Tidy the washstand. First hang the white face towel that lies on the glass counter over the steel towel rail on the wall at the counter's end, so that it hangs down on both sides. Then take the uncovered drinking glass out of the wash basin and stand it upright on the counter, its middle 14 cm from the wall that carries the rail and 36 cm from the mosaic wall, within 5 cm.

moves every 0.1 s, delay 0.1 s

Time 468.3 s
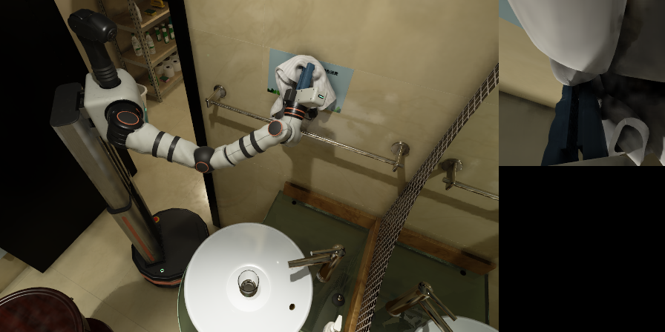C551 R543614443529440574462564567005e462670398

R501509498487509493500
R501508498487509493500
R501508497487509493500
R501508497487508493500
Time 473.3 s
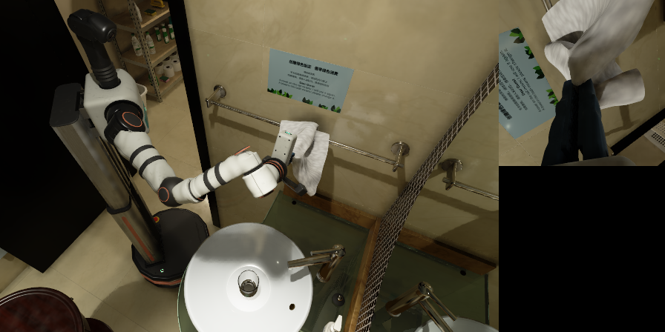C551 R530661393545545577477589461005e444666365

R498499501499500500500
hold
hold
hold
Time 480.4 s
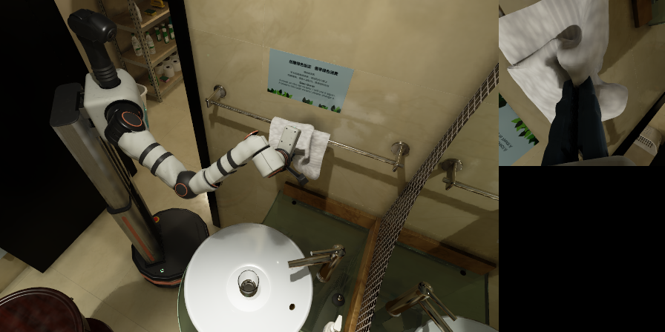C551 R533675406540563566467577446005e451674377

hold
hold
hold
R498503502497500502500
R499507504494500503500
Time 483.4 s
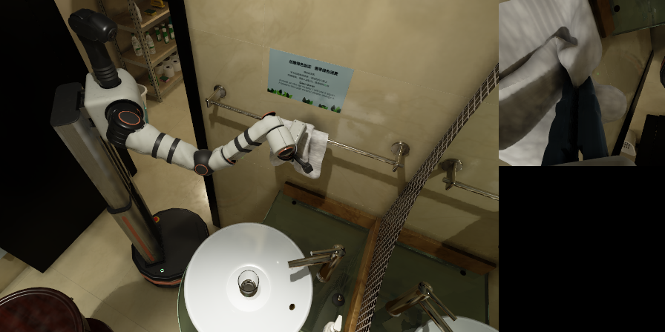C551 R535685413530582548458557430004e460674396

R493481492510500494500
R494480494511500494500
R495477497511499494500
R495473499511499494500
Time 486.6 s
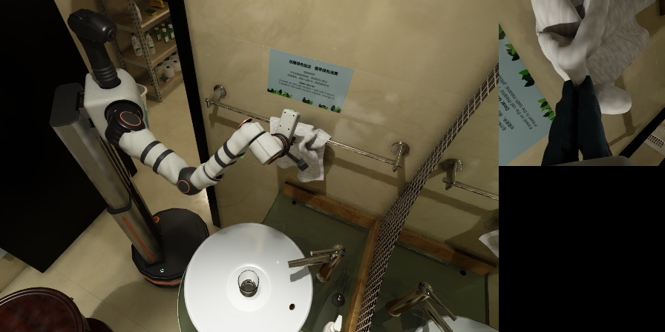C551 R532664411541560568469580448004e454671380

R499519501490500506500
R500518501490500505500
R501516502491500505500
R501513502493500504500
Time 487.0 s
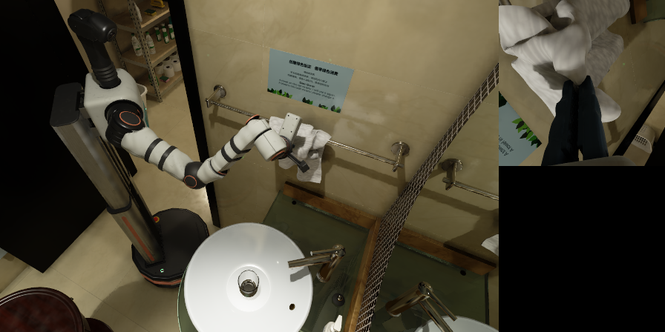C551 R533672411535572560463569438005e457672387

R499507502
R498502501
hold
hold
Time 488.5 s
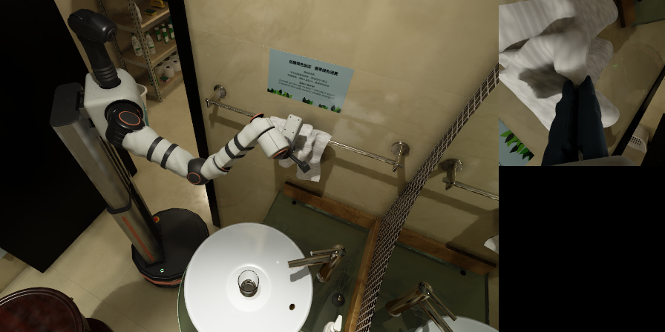C551 R533676412533576556460565435005e459673391

R500511504494500503500
R501512504494501503500
R502512505495501503500
R502511506495500503500
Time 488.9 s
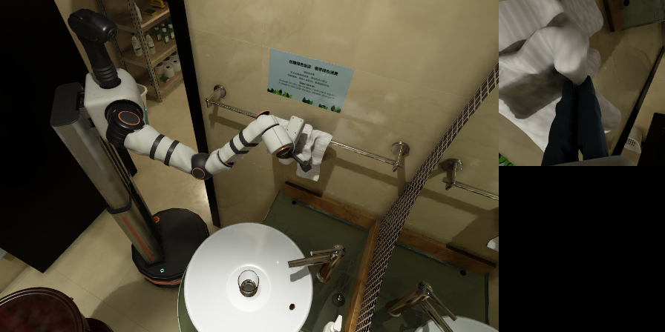C551 R534681413530582549457558431005e461673397

R502509508496500502500
R503509508496500501500
R503508507496500501500
R501505504
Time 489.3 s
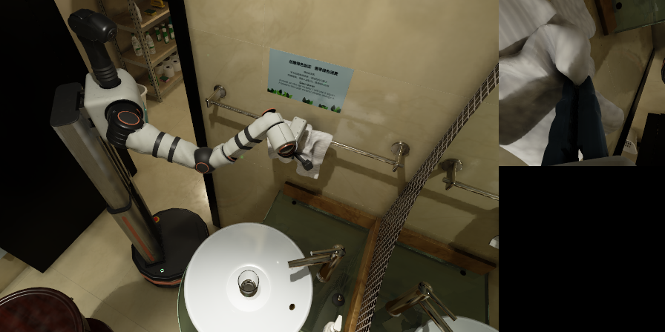C551 R536686416527585545455552427005e462672402

hold
hold
hold
hold
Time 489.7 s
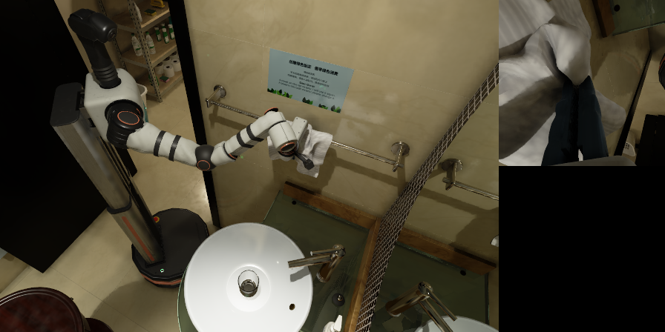C551 R537687417527586544455552427005e462672403

hold
hold
hold
hold
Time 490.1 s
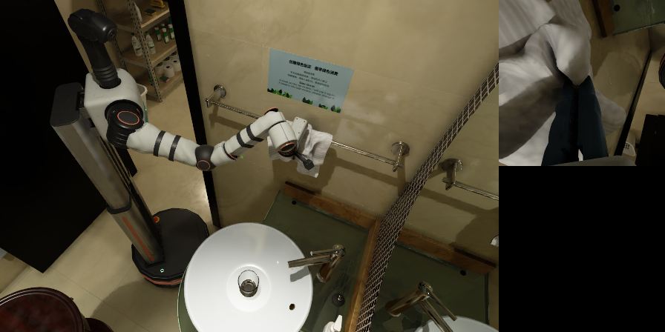C551 R537687417527586544455552427005e462672403

hold
hold
R499499502
R500499503
R500499504
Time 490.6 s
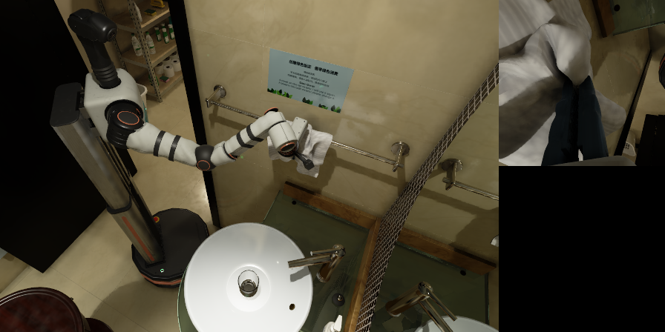C551 R537687417527586544455552427005e462672403

R501499505
R501500506
R500501506
R500502505
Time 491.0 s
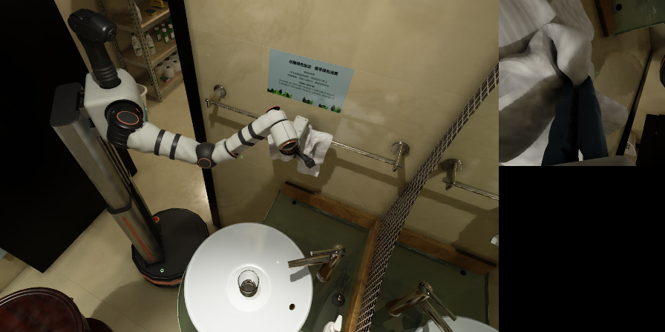C551 R538687419527586544455552427005e463671405

R500503504
R500503503
R500502502
R499502502
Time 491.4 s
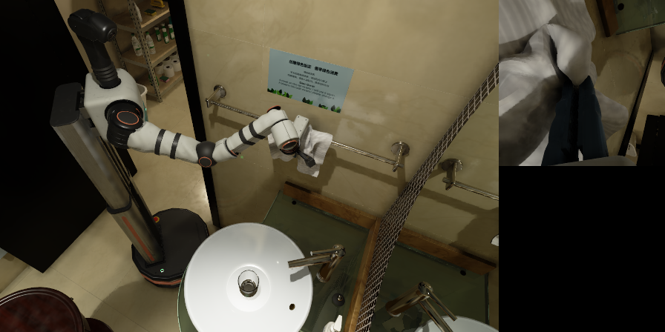C551 R539688420527586544455552427005e463671406

R498502503
R498502503
R499502502
R500503502
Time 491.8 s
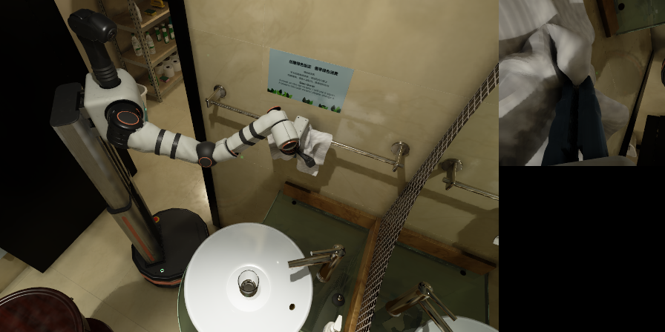C551 R539689421527586544455552427005e463672406

R500502502
R499502502
hold
R499502501
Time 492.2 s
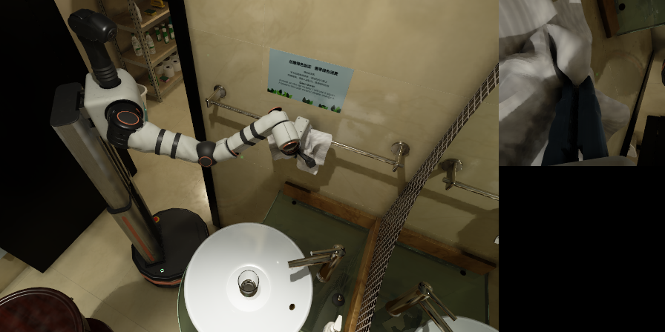C551 R540691422527586544455552427005e463672407

R499502502
R499501502
hold
R498500501
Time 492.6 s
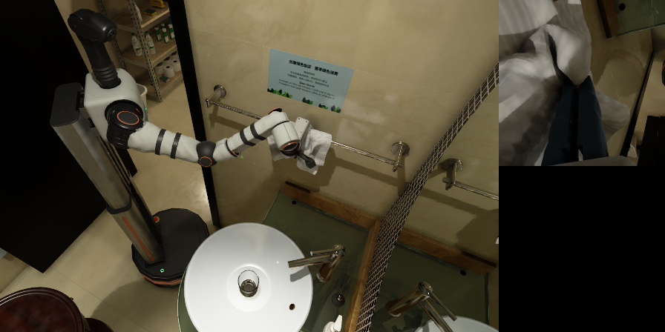C551 R540691422527586544455552427005e463672407

hold
hold
hold
hold
R499499501
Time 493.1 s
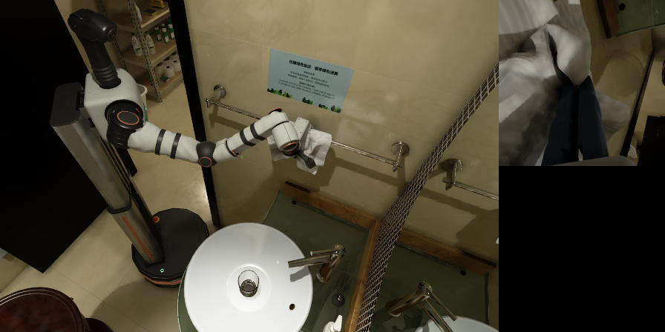C551 R540692422527586544455552427005e463672407

hold
R499500501
R499501501
hold
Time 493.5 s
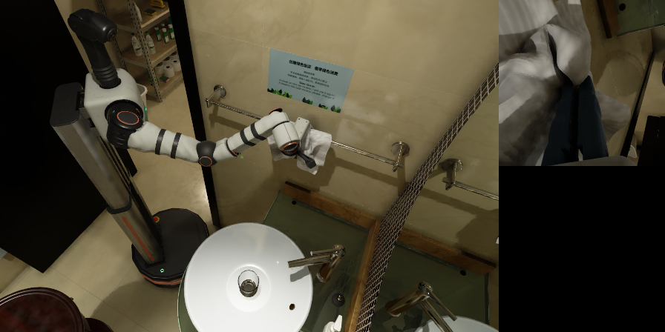C551 R540692422527586544455552427005e463672407

R499500501
R499501502
hold
R498501501
R499501501
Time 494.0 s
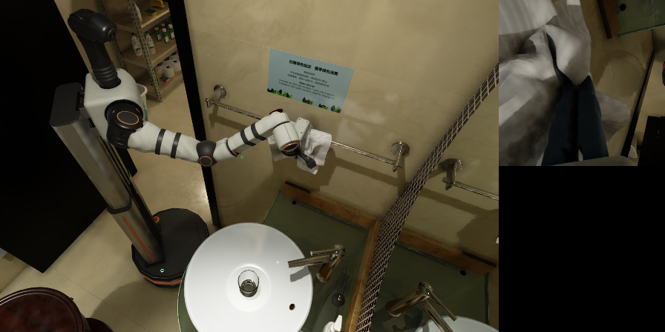C551 R540692423527586544455552427005e463672407

R499501501
R499501501
hold
R499501502
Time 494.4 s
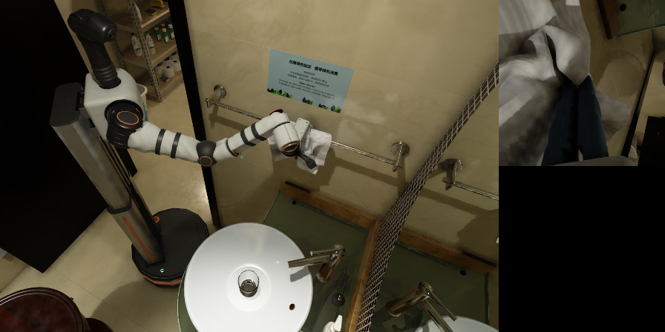C551 R540693423527586544455552427005e463672408

R498502502499500501500
hold
hold
hold
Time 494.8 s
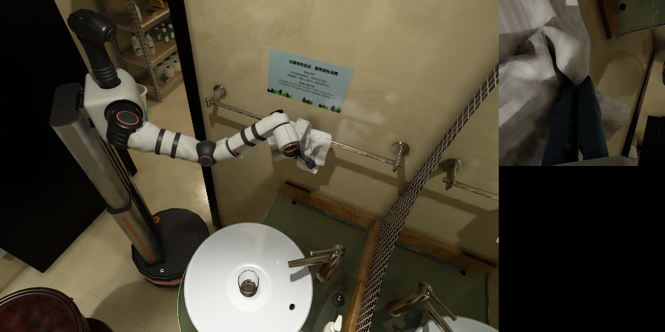C551 R540693423527586544455552427005e463672408

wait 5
R499500502
R500499504
R500498505
R500498505
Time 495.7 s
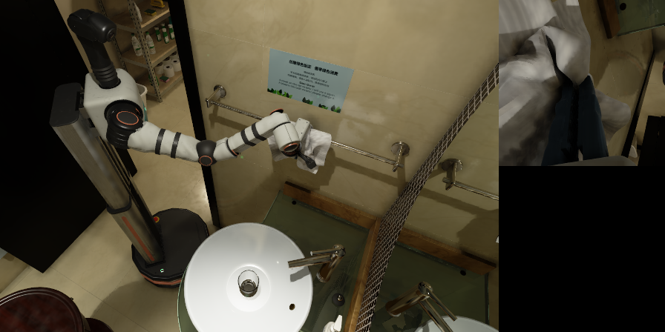C551 R541693423527586544455552427005e463671409

R501498505
R501498505
R501498504
R500498504
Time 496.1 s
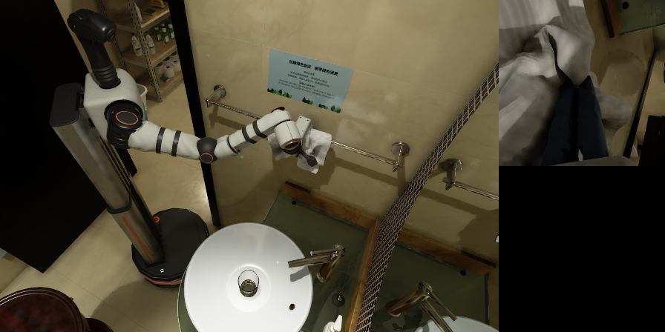C551 R542692425527586544455552427005e464670410

R500499504
hold
hold
hold
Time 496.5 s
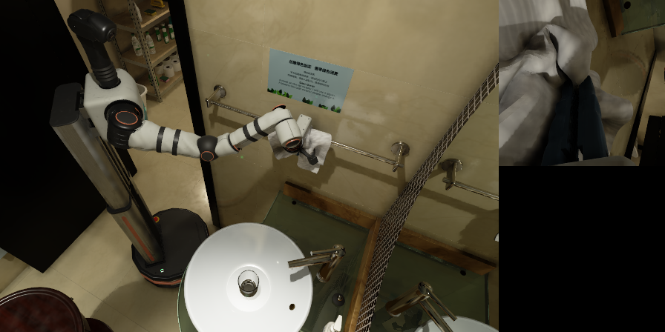C551 R542691426527586544455552427005e464669411

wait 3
R495497497
R493494494
R493492492501500500500
R492490489502500499500
R490485485504500497500
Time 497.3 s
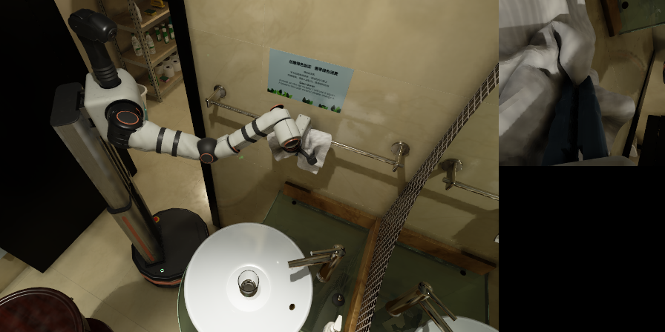C551 R540689423527585545455552428004e463671406

R488481483506500496500
R489479484508500496500
R491478486509499495500
R495476490511499494500
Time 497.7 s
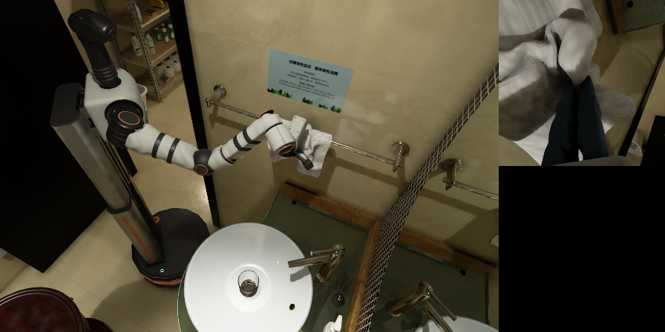C551 R536681415533579552459562433004e460674394

R497474494512500493500
R497474496512500493500
R496473497512500493500
R496472499511499493500
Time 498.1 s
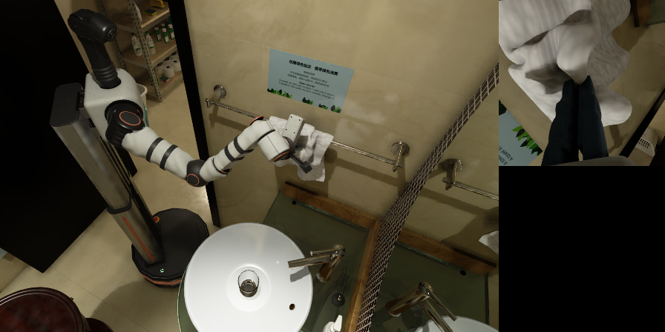C551 R535670412540565565466576444004e456672384

R497472501511499494500
R499472505510499494500
R500473508509499494500
R502472508509499494500
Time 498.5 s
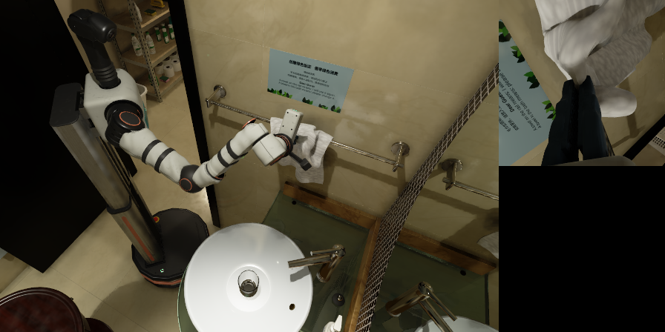C551 R535658413544551574474586456004e455670380

R502471507510498495500
R501474506509498495500
R500481504507499496500
R498496501505500497500
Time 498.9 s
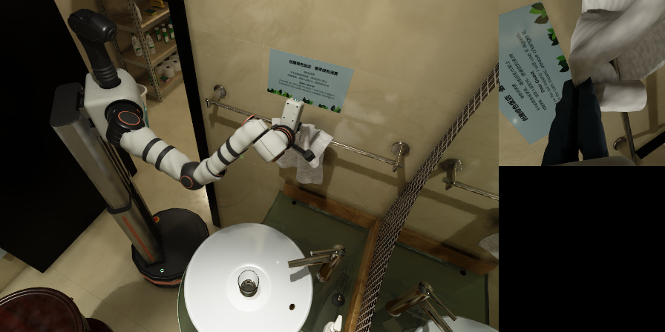C551 R536647416545538581482593467004e456667380

R496512497504500497500
R496522495503500498500
R496526494504500498500
R495528494504500498500
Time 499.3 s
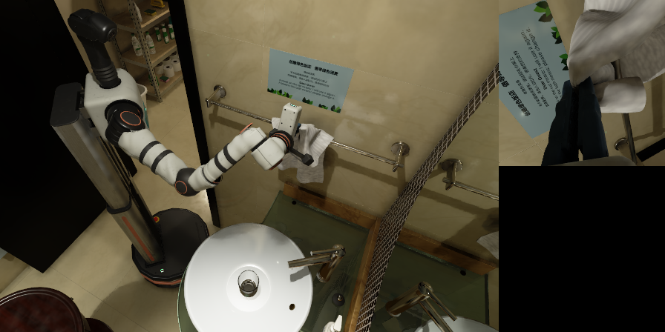C551 R535653414547531583485595473004e449671373

R495529494503500498500
R496529496
R497529498
R498529501
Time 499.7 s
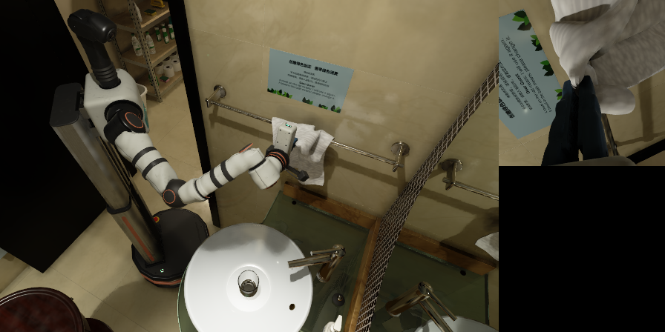C551 R534666412547527584487596476004e443675368

R499528503
R501524504
R502520505501500500500
R502517506
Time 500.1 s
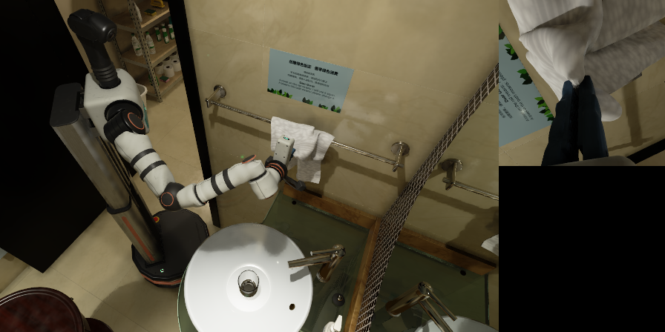C551 R535678413547527584487596476004e441679369

R503516507
R503515508
R503515508
R502514507
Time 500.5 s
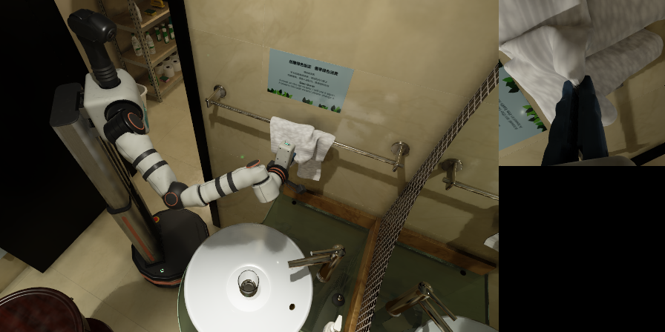C551 R537685415547527584487596477004e443682373

R502512507
R501507504
R499502502
hold
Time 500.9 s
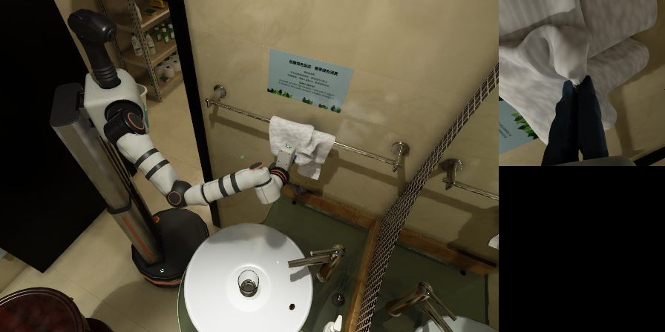C551 R538690417547527584487596477004e443684375

hold
hold
R499499501
hold
